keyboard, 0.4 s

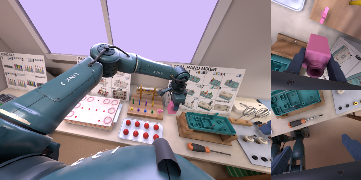R 416 246 91, 0 100 0, 97 0 -24, 110. L 225 421 322, 18 98 -1, 3 0 100, 45. Base. Head 14 43. Camera 538, 0 68 73, 100 0 0

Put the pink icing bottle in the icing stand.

L> a6 r88 s2 x8
